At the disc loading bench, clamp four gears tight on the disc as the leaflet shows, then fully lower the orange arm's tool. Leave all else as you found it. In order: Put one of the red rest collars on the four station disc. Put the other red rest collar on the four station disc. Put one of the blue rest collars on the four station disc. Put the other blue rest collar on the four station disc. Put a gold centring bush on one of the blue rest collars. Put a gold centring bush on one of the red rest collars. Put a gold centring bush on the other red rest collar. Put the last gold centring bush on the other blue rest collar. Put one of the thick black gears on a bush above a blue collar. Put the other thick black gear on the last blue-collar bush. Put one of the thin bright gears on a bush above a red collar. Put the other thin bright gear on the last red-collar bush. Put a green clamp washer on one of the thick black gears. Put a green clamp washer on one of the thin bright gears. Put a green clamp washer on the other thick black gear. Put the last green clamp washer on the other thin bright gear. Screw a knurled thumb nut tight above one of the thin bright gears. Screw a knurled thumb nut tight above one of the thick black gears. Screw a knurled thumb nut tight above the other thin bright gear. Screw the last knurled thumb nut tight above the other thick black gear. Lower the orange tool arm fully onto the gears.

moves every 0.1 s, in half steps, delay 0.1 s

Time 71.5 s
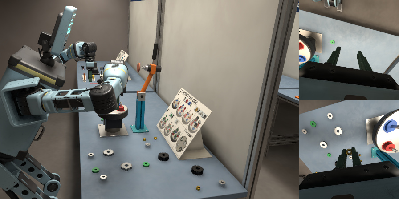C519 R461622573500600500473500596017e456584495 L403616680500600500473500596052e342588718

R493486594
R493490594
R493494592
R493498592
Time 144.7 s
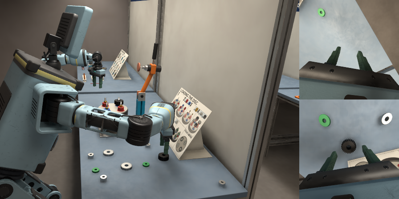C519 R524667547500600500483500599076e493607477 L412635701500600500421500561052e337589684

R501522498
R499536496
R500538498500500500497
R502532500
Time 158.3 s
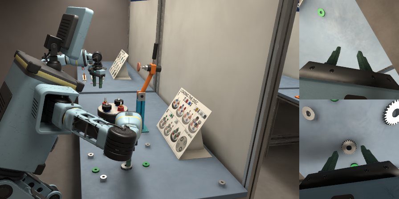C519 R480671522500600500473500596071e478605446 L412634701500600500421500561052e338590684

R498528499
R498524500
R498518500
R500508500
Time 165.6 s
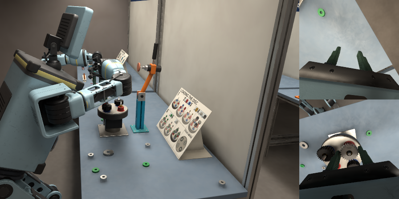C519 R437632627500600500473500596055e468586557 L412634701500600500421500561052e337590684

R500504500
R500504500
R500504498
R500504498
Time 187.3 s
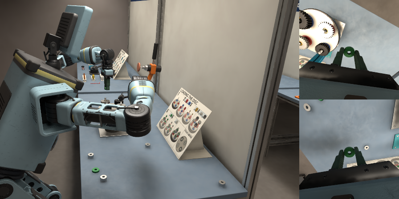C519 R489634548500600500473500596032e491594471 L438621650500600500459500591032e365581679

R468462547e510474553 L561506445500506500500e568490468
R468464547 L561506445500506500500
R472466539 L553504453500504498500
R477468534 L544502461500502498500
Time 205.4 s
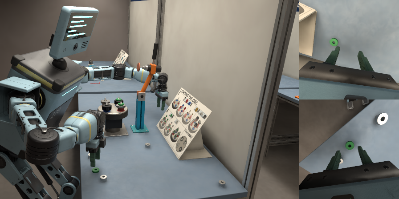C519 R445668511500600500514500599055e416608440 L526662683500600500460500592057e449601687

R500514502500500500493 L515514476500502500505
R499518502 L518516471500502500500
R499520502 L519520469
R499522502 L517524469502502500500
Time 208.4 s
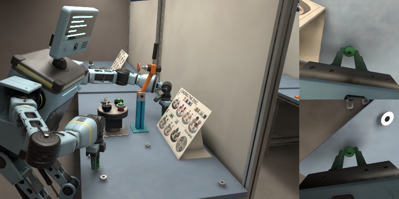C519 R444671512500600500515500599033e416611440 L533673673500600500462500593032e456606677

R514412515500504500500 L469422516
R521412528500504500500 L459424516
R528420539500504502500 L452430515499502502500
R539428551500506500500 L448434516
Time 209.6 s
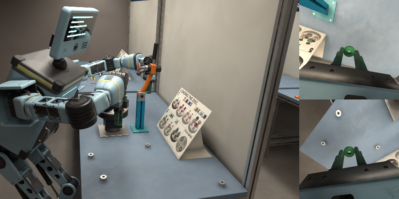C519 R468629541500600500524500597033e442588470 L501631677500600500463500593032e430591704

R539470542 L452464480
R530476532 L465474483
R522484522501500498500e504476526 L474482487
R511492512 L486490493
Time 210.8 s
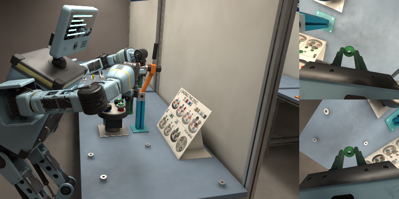C519 R478621555500600500523500597033e448581486 L485622675499600500461499592032e419589708

B477496558
L498498499 B474496566
B472495571
B471495573
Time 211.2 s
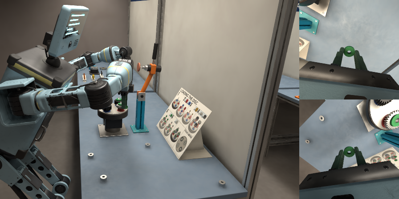C519 R469621575500600500507500600033e451581501 L456621694499600500446500584032e386589716

B472495572
B474496568
B476496561
B480497551
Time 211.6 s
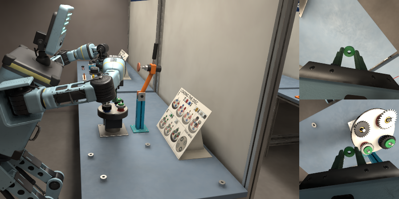C519 R454621597500600500485500599033e452581522 L415621711500600500430500571032e342589717

B485497539
B490498525
B496500511
hold
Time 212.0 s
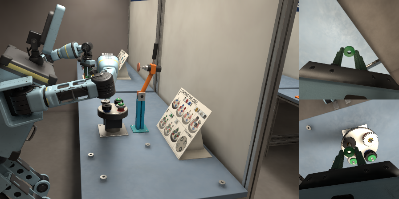C519 R443621608500600500473500596033e451581533 L390621716500600500421500562032e317589713

hold
hold
hold
hold
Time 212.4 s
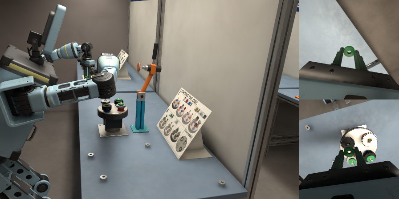C519 R443621609500600500473500596033e451581533 L390621717499600500421500562032e317589713

hold
hold
R500504500
R500508498
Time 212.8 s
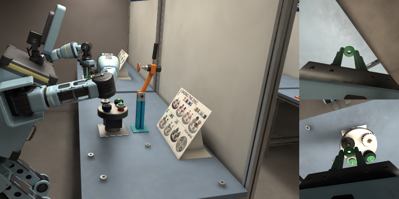C519 R443621609500600500473500596033e451581533 L390621716500600500421500562032e317589713

R498512499
R498516499
R498516499
R500514498
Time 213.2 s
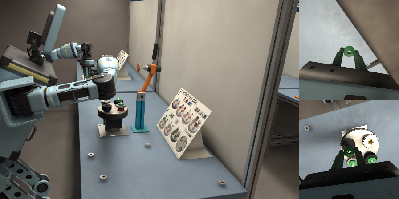C519 R442624608500600500473500596033e451583533 L390621716500600500421500562032e317589713

R500512498
R500510500
hold
hold
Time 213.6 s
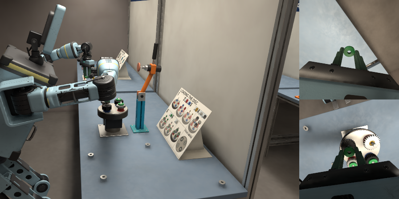C519 R442626608500600500473500596033e452584532 L390621716500600500421500562032e317589713

hold
R500500498
R501502496
R501504496
R499504496
R498504499
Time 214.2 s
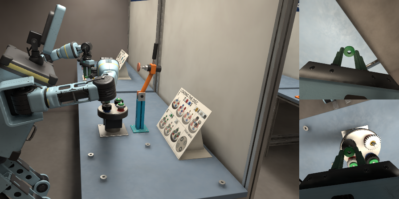C519 R442626608500600500473500596033e452584532 L390621716500600500421500562032e317589713

R498504500
R500506500
hold
R500506500
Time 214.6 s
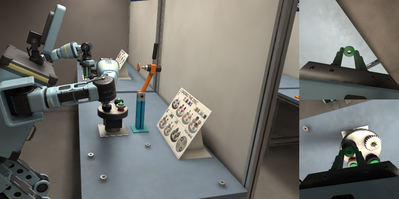C519 R442627607500600500473500596033e452585532 L390621716500600500421500562032e317589713

R500508498
R500510498
R500510498
R500510498
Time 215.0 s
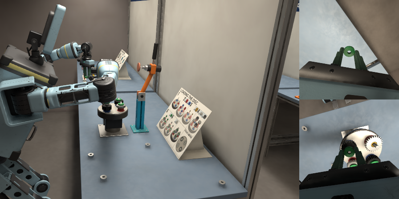C519 R442629607500600500473500596033e452586531 L390621716500600500421500562032e317589713

R500510498
R500510498
R500510498
R500508498
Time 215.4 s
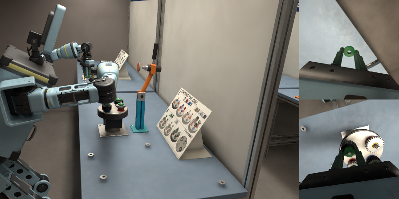C519 R442631607500600500473500596033e452587531 L390621716500600500421500562032e317589713

hold
R499506496
R500508498
hold
R499510496
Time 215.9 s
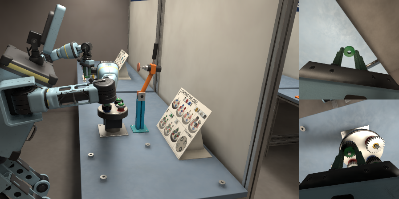C519 R442632607500600501473499596033e452587531 L390621716500600500421500562032e317589713

hold
hold
R500500500500500500500
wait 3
R500500498500500500515
hold
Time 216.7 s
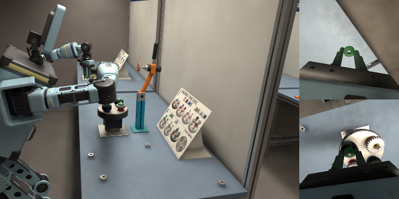C519 R442632607500600501473499596033e452587531 L390621716500600500421500562032e317589713

R500500500
hold
R500496500 L503500495
R500486498 L511500485
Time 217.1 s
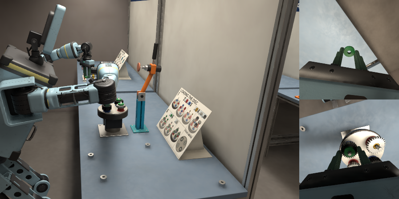C519 R442632607500600501473499596048e452587531 L390621716500600500421500561032e317589713

R501472494498500500500 L520500471500502500500
R498460484 L529500456500506500500
R497458468500500500500 L536500444500510500500
R493470444 L542498435500512500500
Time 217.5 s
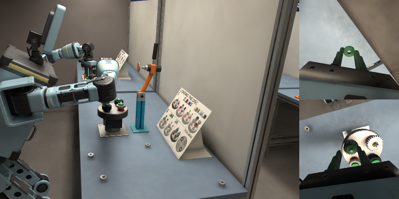C519 R442625605500600500473500596048e452585530 L395621709500600500423500564032e321589713

R491488428 L545498430500514500500
R492500422 L547500429500514500500e552486494
R492510424e505508425 L545502430498514500500
R493518426 L546498432498516499500
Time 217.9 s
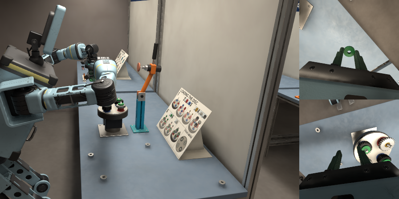C519 R440623590500600500473500596048e454584517 L405621694499600500430499571032e331586712

R491526426 L546498432500516498500
R490534430 L545500430500516500500
R488538433 L545500430500514500500
R489542435 L545500430500514500500e560482478
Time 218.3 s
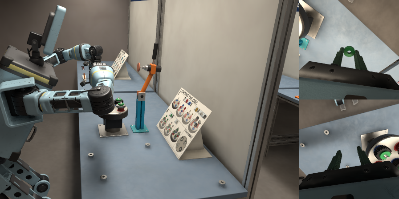C519 R438629574500600500473500596048e453588502 L414621679499600500439500579032e344584710

R491542436 L543500430500516500500
R491542434 L543500428500516498500
R493546434 L541504429500514498500
R493544434 L538502427500514500500
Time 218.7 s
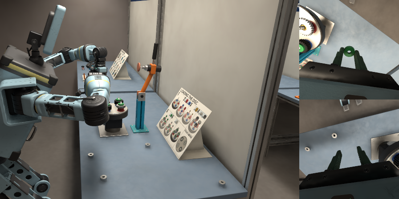C519 R436639560500600500473500596048e450593487 L424621663500600500448500585032e358582704

R493546434 L536504426500516500500
R489548437e464516433 L536504424500516500500
R489554443498502500500 L533504422498514499500
R493562454 L533504420498514499500
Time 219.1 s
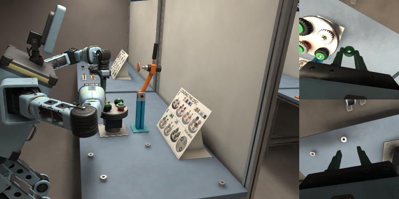C519 R434649546500600500473500596048e443598471 L431622647500600500458500591032e371581696

R497566468 L527504424500512500500e549490454
R498562484 L522502435
R499552494 L515502449
R500538498 L510502463
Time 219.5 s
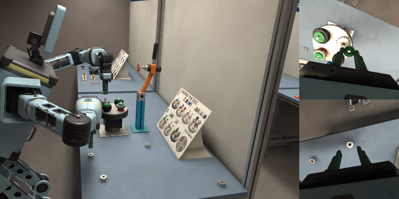C519 R433663540500600499474501596048e438604464 L437623632500600500464500593032e381579686

R500524500 L506502474
R500512500
L501500498
hold
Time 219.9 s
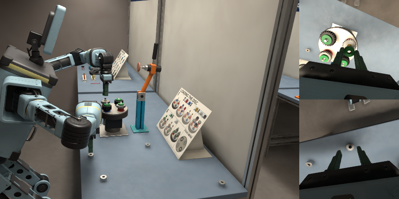C519 R433667540500600499474501596048e437607464 L438623627500600500464500593032e385579682

L500500500
L500502500
L500506500
L502508500
L500512502
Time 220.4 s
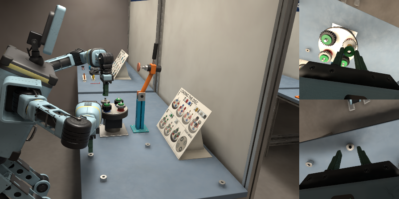C519 R433667540500600499474501596048e437607464 L438624627500600500464500593032e385579682

L500512502
L500510502
L500506500
hold
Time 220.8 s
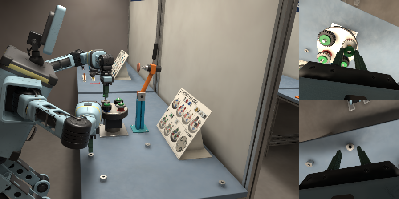C519 R433667540500600499474501596048e437607464 L438626628500600500464500593032e385581683

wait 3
L498502500
L498504500
L500504500
L500504500
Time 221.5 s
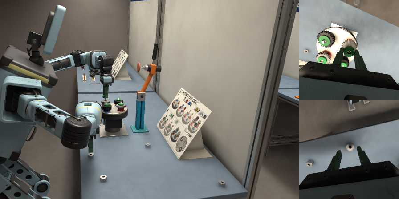C519 R433667540500600499474501596048e437607464 L438627628500600500464500593032e385581683

L500504500
L500504498
L500506498
L500506500
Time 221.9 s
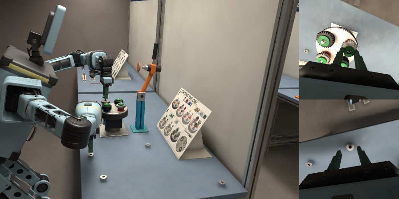C519 R433667540500600499474501596048e437607464 L438628627500600500464500593032e385581683

L500508500
L500512500
L500510500
L500508500
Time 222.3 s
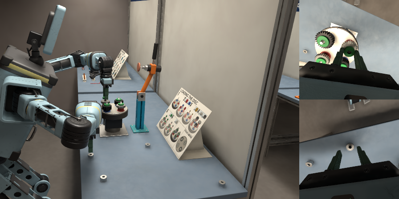C519 R433667540500600499474501596048e437607464 L438629628500600500464500593032e385582683

L500510500
L500510500
L500510502
hold
